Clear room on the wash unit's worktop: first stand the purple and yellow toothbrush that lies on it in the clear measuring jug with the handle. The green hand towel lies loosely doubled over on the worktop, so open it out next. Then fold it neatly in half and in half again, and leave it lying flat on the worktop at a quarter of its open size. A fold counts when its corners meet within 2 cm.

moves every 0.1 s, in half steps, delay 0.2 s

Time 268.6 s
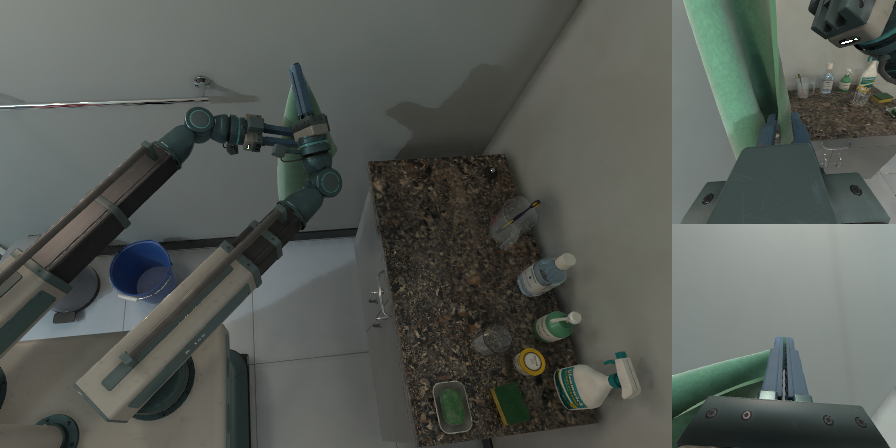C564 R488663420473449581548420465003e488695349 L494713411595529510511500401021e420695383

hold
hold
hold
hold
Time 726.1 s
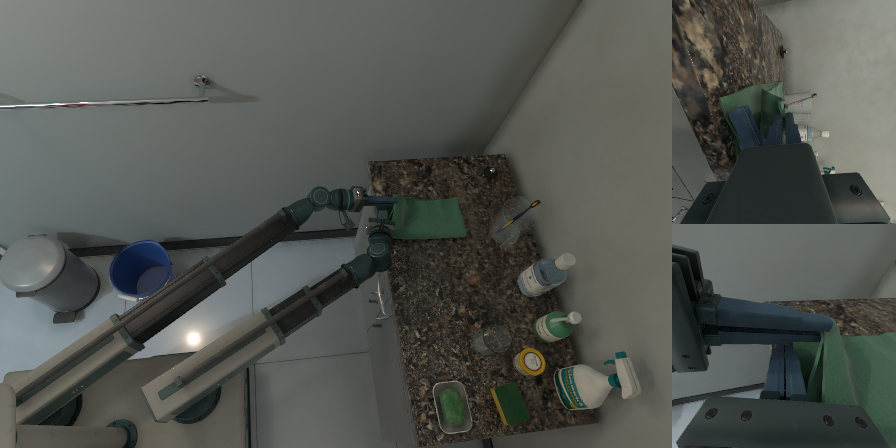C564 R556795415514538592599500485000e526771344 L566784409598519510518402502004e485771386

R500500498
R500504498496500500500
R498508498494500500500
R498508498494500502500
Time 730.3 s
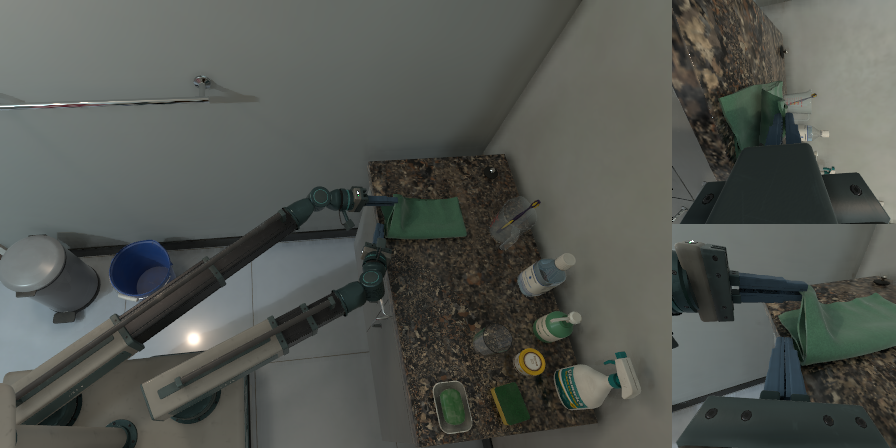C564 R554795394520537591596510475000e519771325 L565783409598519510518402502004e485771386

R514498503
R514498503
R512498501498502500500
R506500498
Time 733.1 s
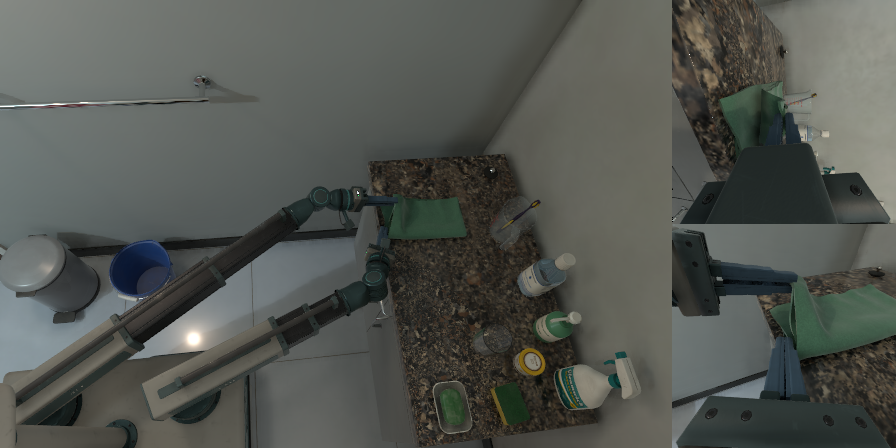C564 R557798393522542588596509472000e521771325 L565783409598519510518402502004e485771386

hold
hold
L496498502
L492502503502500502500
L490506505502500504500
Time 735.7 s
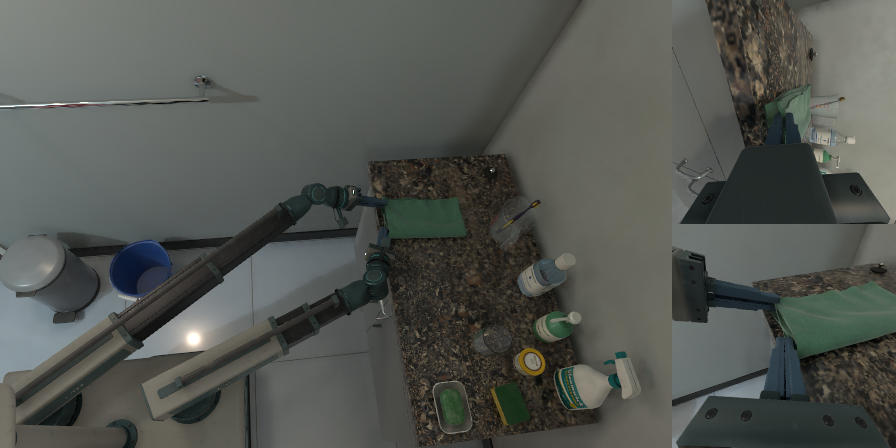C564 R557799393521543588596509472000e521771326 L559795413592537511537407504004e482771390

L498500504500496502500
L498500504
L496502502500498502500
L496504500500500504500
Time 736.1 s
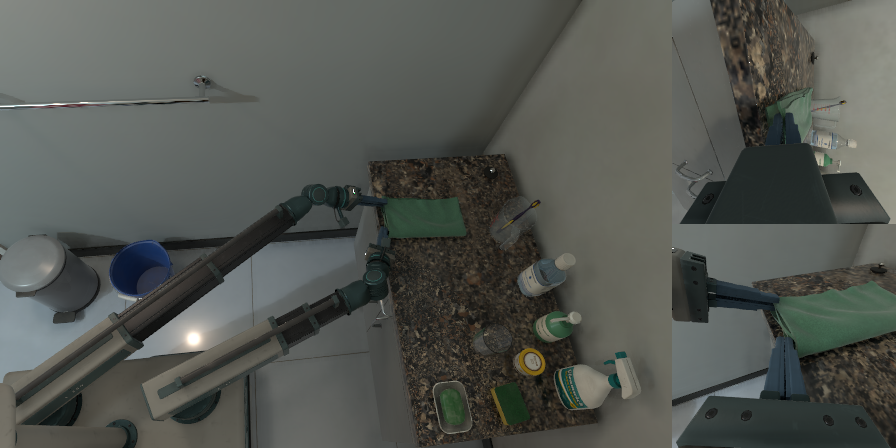C564 R557799393521543588596509472000e521771326 L559796414592538513538407505004e482771389

L498504498500500504500
L498506498500500506500
L498506498
L498504500498500504500
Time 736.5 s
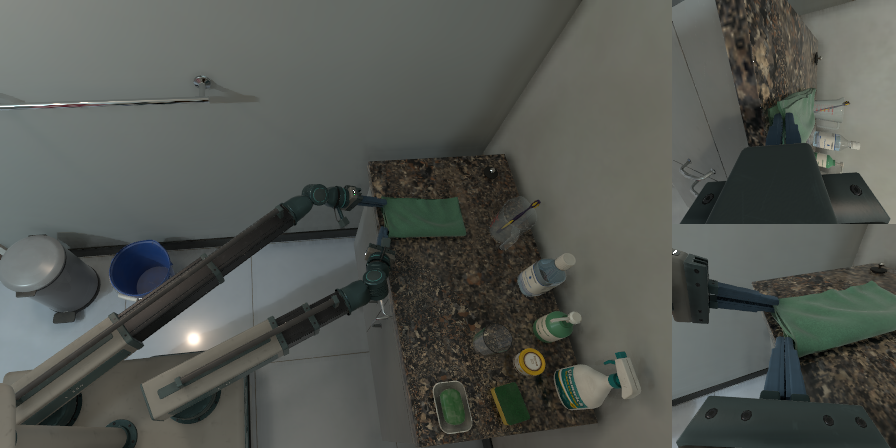C564 R557799393521543588596509472000e521771326 L559797414591540513540408506004e483771390

hold
L496500500500500502500
hold
hold
hold
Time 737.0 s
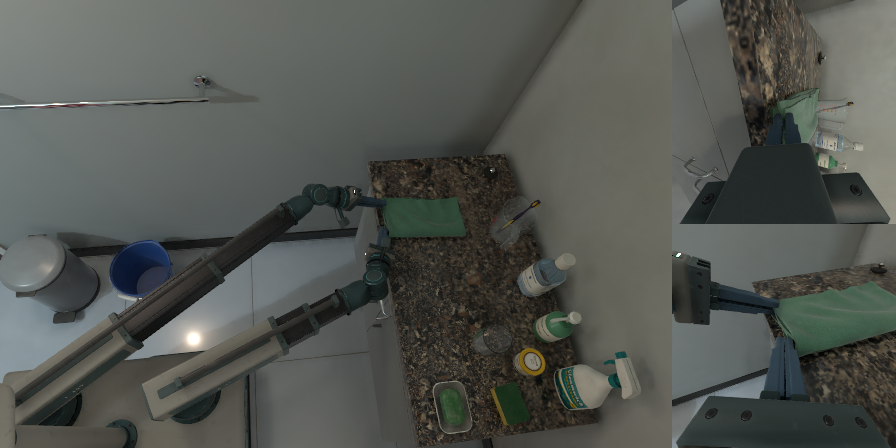C564 R557799393521543587596509472000e521771326 L559798414590542513541409506004e483771390

L498498500
R498498498
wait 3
R498498496
hold
R500496494
R500496494
R501498492
R499498492
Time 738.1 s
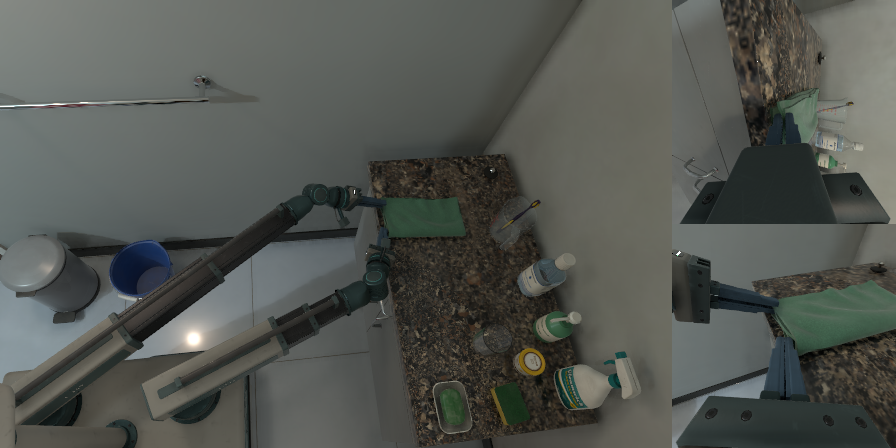C564 R557799392521543587596509472000e521771325 L559798414590542513541409506004e483771390

R498498494
R498496494
hold
hold
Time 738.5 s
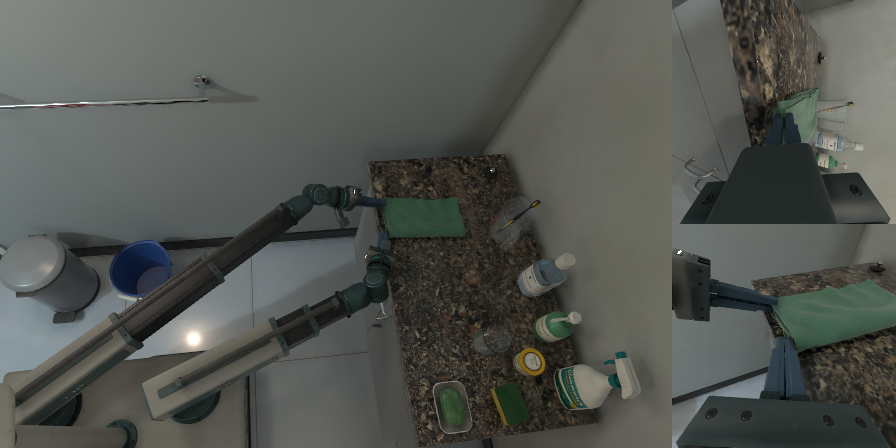C564 R557799391521544587595509472000e521771324 L559798414590542513541409506004e483771390

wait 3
R498496500
R498494500
R498492500502500498500
R496492498
R496492498502500500500
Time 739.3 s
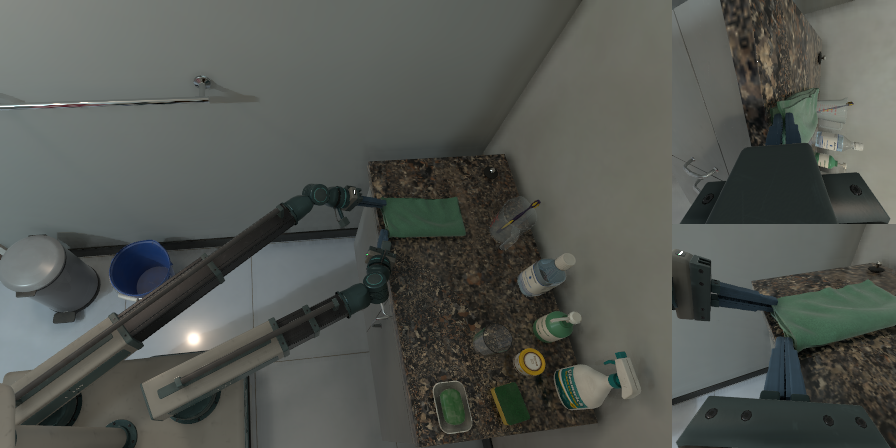C564 R557799390522543588596509472000e521771324 L559798414590542513541409506004e483771390

R496490498504500500500
R494490500
R490490499504500498500
R486488499504500498500
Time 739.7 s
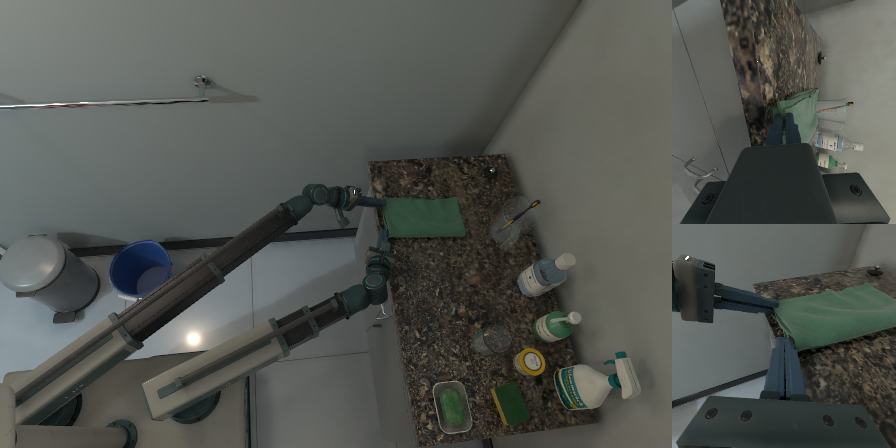C564 R557798390522541588596510472000e521771323 L559798414590542513541409506004e483771390

R486484497506500498500
R490480497508500499500
R496478496508500497507
R500470498512496495500
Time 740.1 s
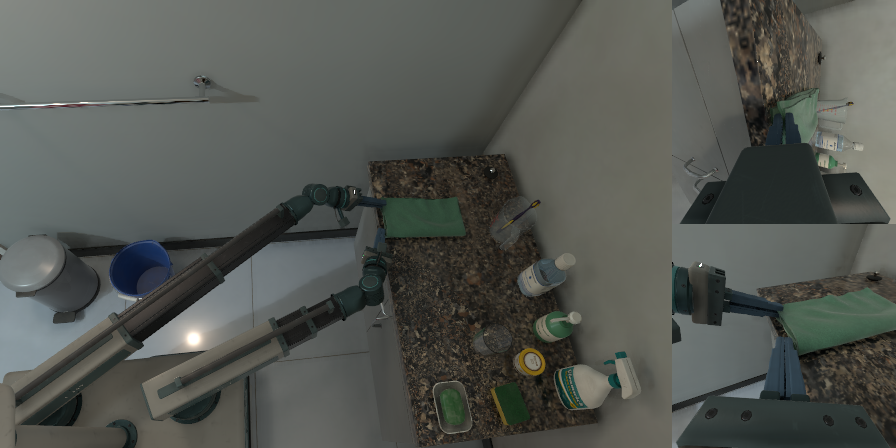C564 R554795390522538590596510473000e518771322 L559798414590542513541409506004e483771390

R502460498516494495510
R504462498516494495500 L498498498
R506468498512492495515
R508480499508492497500
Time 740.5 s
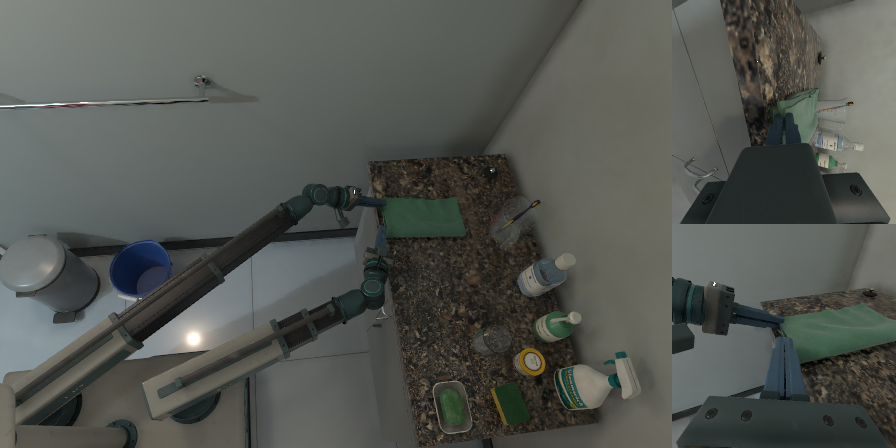C564 R555789390520528594597509476005e519771320 L559798414590542513541409506004e483771390

R512488501504492496505
R518492501500490496500
R526494502500490496505
R532494500500490496500
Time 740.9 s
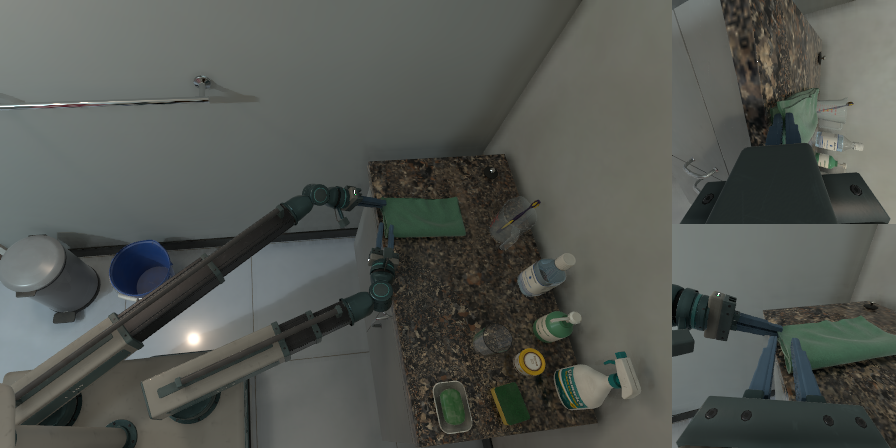C564 R557786390515523596598507483020e523771319 L559798414590542513541409506004e483771390

R536494503500488496506
R536494503500488498500
R538494503500488498505
R538494503500488496500
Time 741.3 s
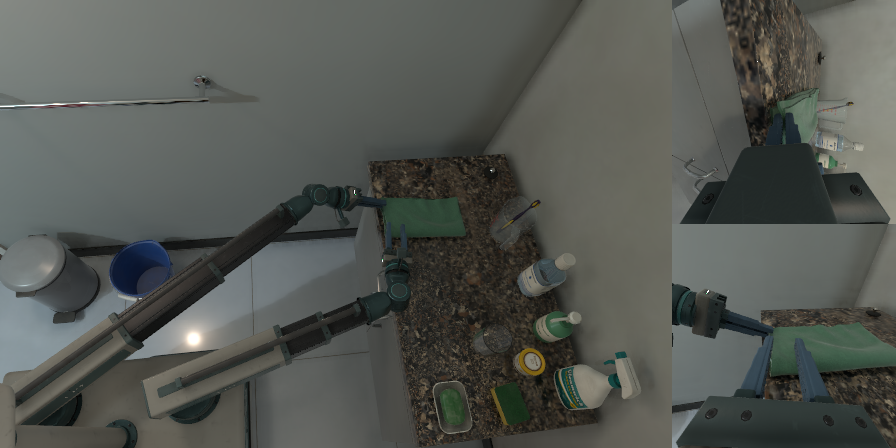C564 R565786391508523597600504491031e535771320 L559798414590542513541409506004e483771390

R538494505500488496504
R538494505500488496500
R538496503500490496504
R534496501500492496500
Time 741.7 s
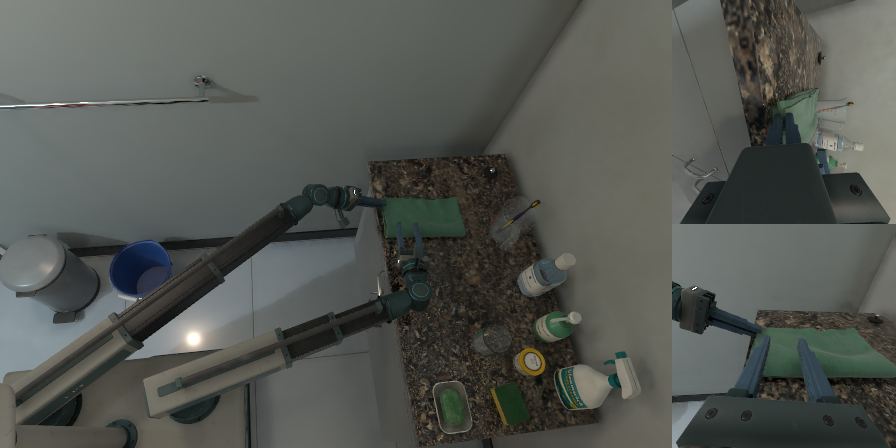C564 R574786392499522598600502500040e549771321 L559798414590542513541409506004e483771390

R528496502500492498500
R516496501
hold
R498494500
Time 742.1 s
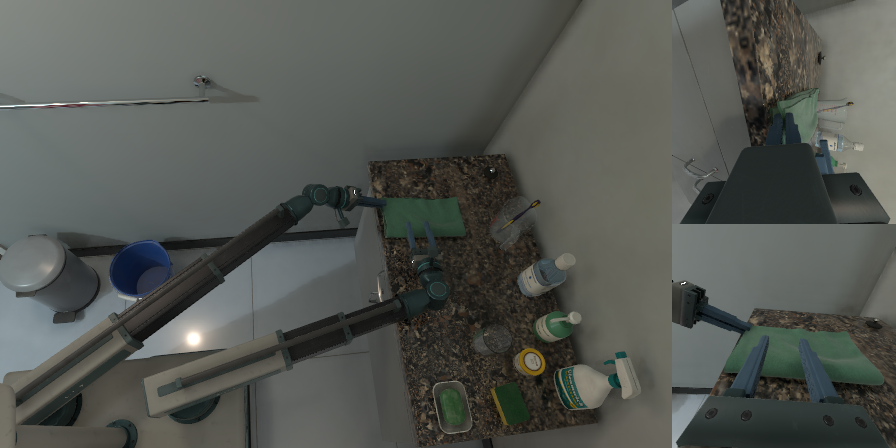C564 R581786392493522597600500507044e560771323 L559798414590542513541409506004e483771390

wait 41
L498496498500500502507
L498496498500500500515
L500496498500500500503
L500496498500500500505
L500496496
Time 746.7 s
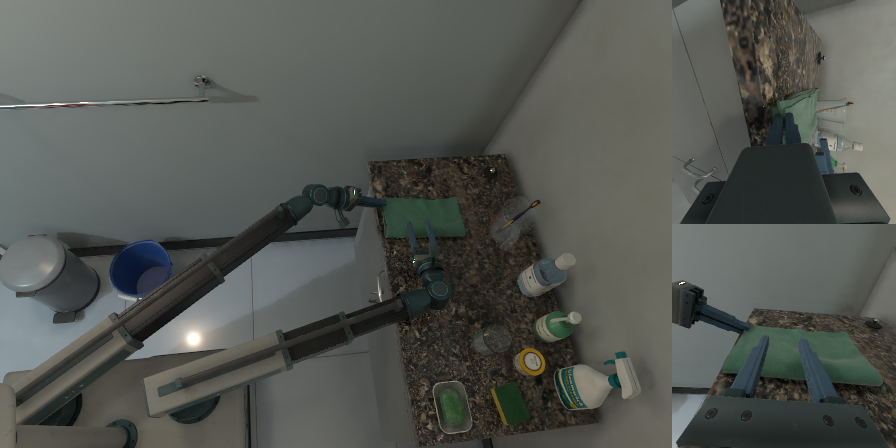C564 R581786392493522597600500507044e561771323 L559798414590542513541409506004e483771390

L500500496
L500502498500502502494
L500494498500500500506
L500494498500500500500
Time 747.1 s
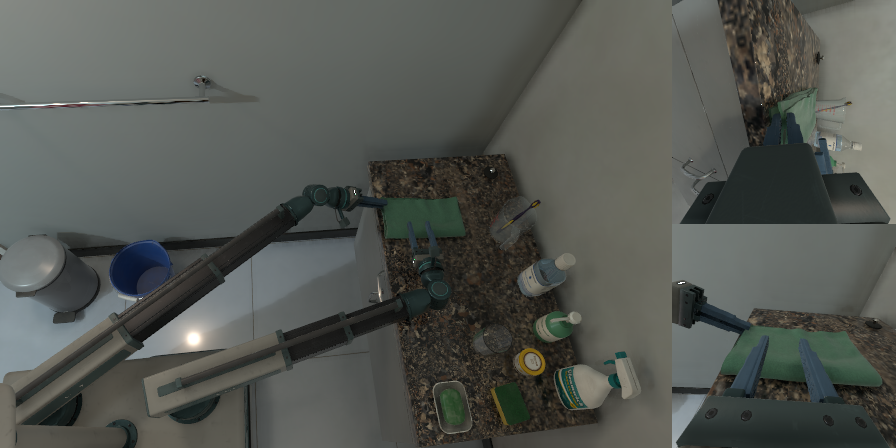C564 R581786392493522597600500507044e561771323 L559797414590541513540409506010e483771389

L500496498500500500504
L498494498500500498500
L498494498
L498492498502500498500
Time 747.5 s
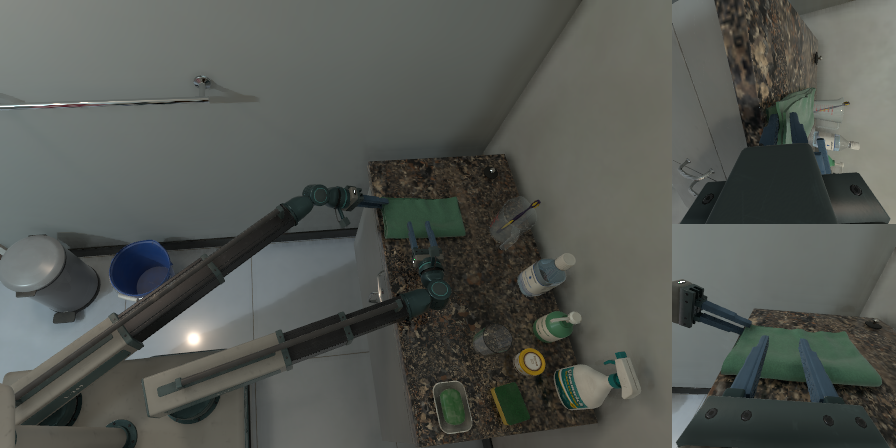C564 R581786392493522597600500507044e561771323 L559797414591540513539408506016e483771389

hold
L494492498500500498500
L490492497500500498504
L486494497
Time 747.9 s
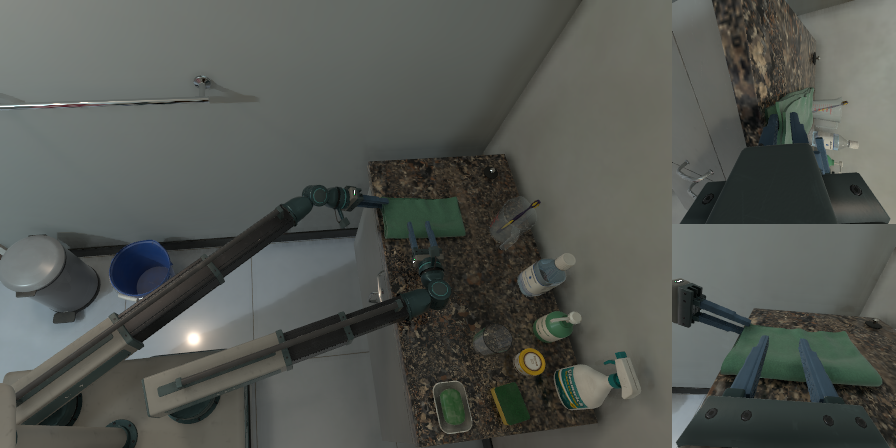C564 R581786392493522597600500507044e561771323 L559796414591539513538408505017e483771389

L486494497
L486494497
L486494499500500498504
L484492499500500498497
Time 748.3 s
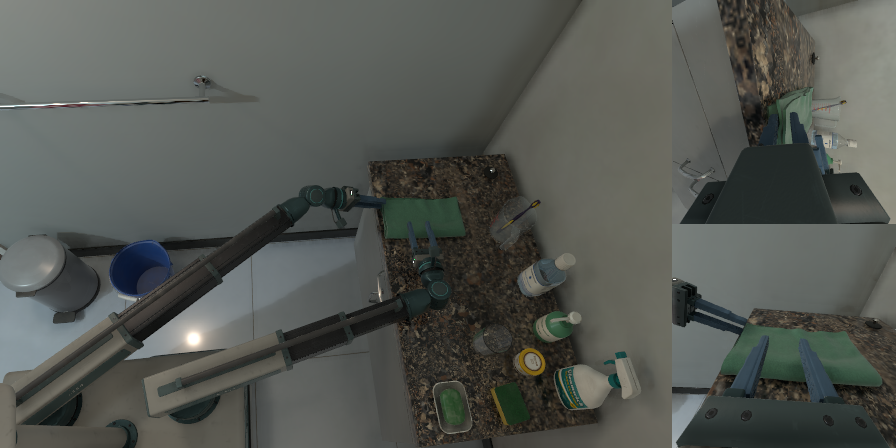C564 R581786392493522597600500507044e561771323 L557796413592538513538407505018e481771388

L484494497
L484494497
L486494497500500498507
L486494497
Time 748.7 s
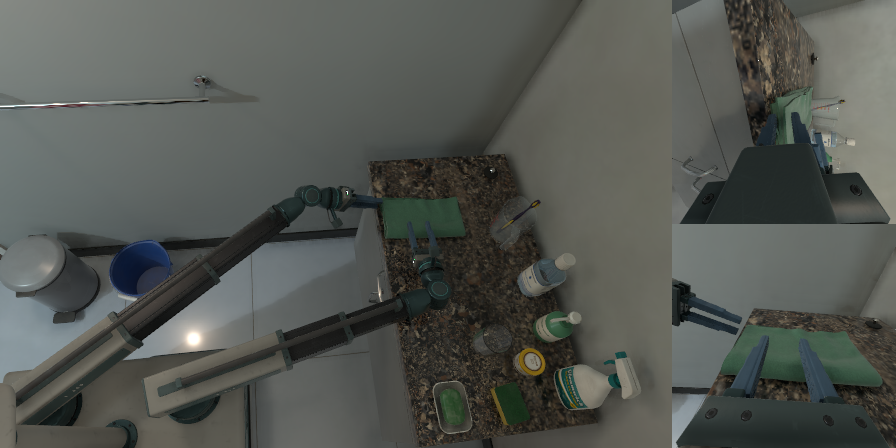C564 R581786392493522597600500507044e561771323 L554795413592537513537407505021e478771388

L486494497
L486494497
L488494495
hold
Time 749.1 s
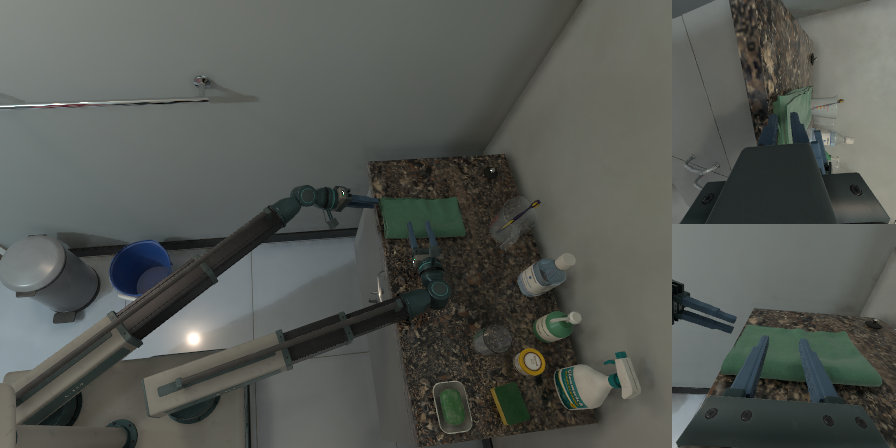C564 R581786392493522597600500507044e561771323 L551795413592537513536407505018e475771388

hold
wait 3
L496496500494498500500
L496494500486496497500
L496492500482494497500
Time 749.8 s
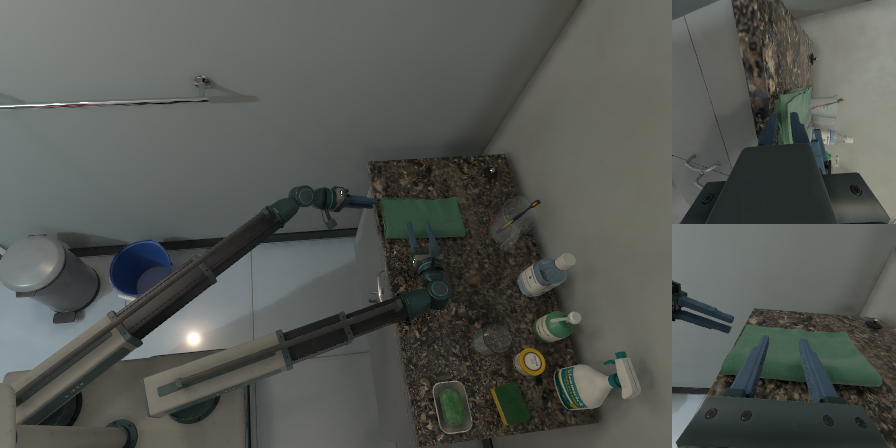C564 R581786392493522597600500507044e561771323 L550795413592537513536407506018e473771387

L496494500480492497505
L494494500476490494500
L494492502474490494503
L496492502474492494500
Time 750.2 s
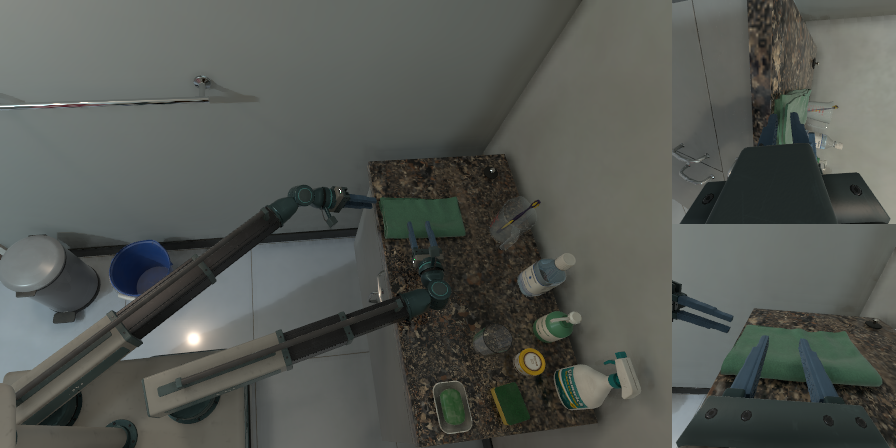C564 R581786392493522597600500507044e561771323 L549794413592536513533408521018e473771388

L496494500472492494500
L496494500470490494500
L496492500470488494505
L496494500468488494500
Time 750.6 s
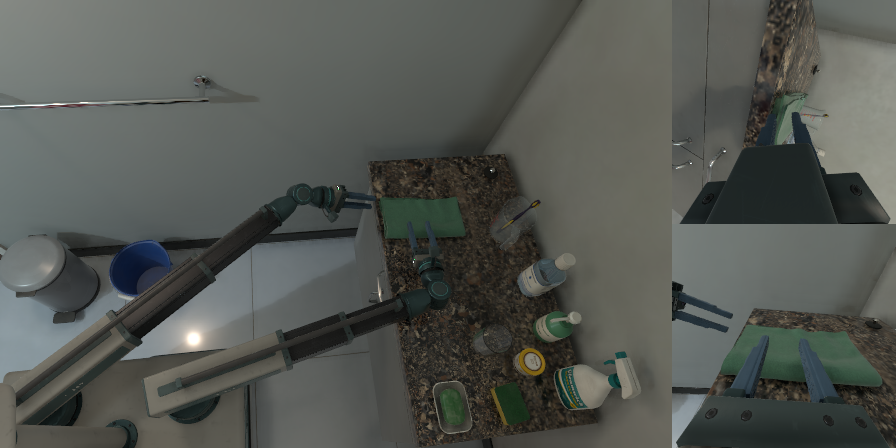C564 R581786392493522597600500507044e561771323 L549794413593535512527414543021e472771388

L496494500468488496509
L498494502468488496500
L498494502466490496504
L498496500466490496500
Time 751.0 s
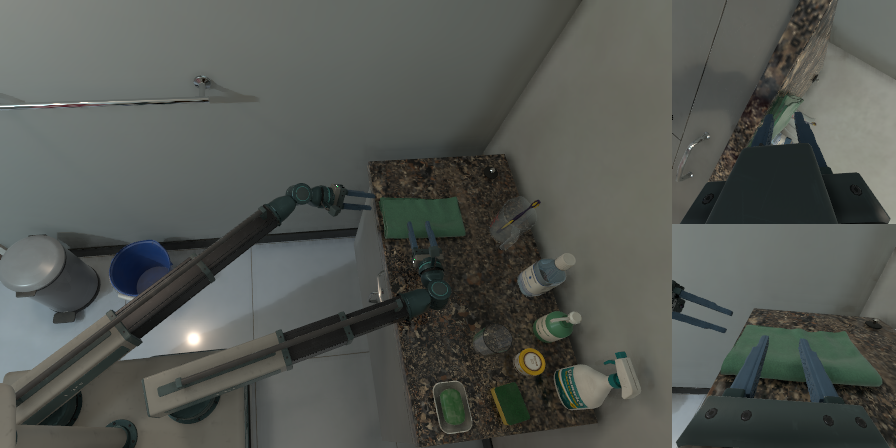C564 R581786392493522597600500507044e561771323 L548793414593535512519426564030e471771388

L498496500466488496507
L500494498468488496500
L502494500468488496507
L502494500468488496500
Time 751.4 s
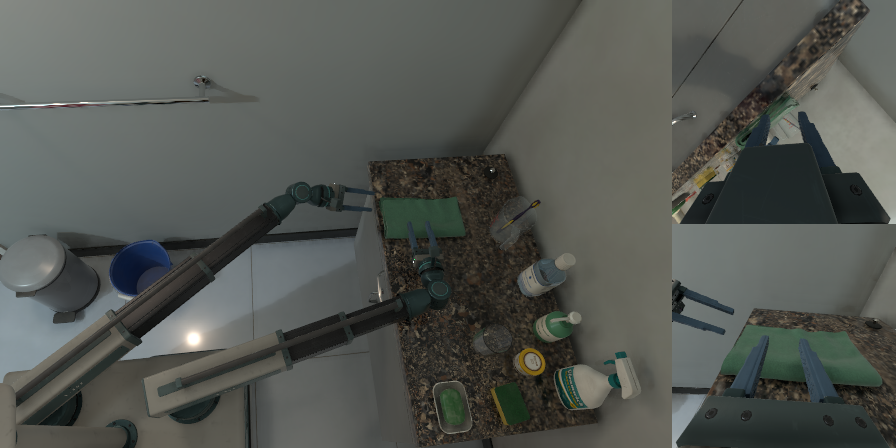C564 R581786392493522597600500507044e561771323 L548793414593534511511445583041e471771389

L502496502468490496508
L502496502470490496500
L502494502472490496508
L502494500474490496500
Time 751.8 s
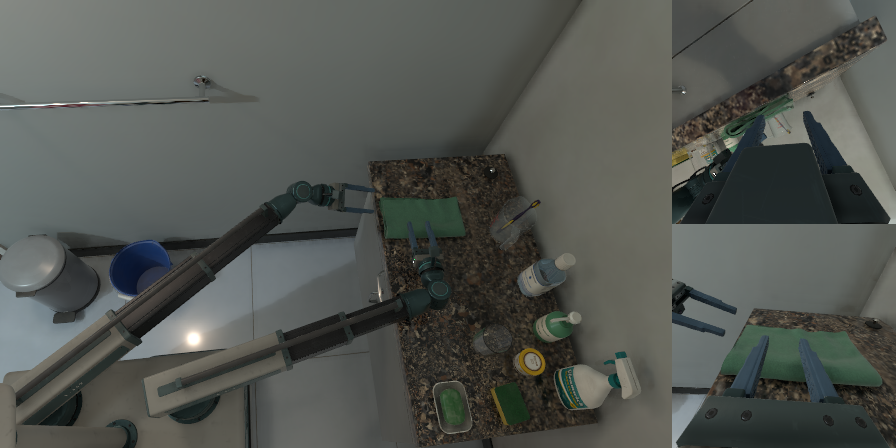C564 R581786392493522597600500507044e561771323 L549793415593534511502467594056e472771390

L502496500474492496507
L502496498476492496500
L500496500478492496505
L502496500482494497500
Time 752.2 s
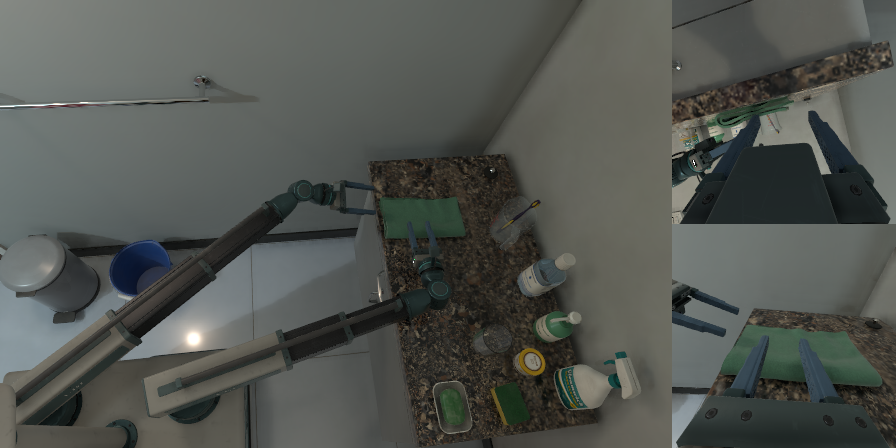C564 R581786392493522597600500507044e561771323 L550793415593534510494487599071e473771391

L502496500484496499500
L500496498490496499500
hold
hold
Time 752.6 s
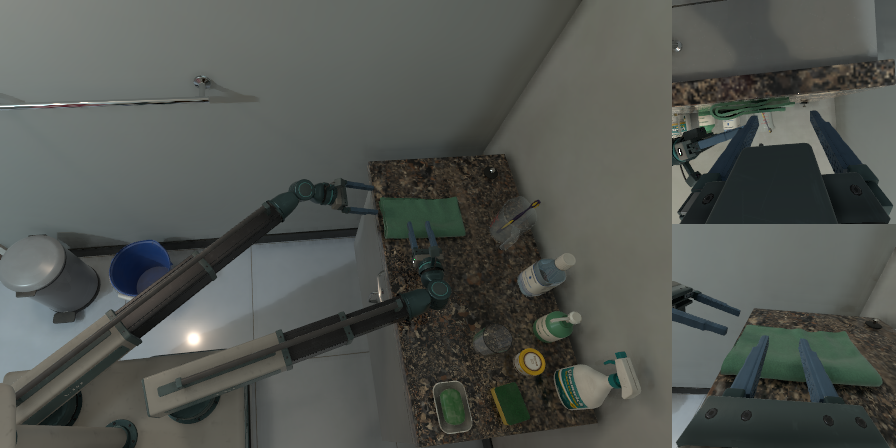C564 R581786392493522597600500507044e561771323 L551793415593534510490500599076e473771392

L500494500
hold
R498486498e504492500 L498488500e502492502
R498472498e504478500 L498474498e502478502
R498458498e504464500 L498458498e502464502
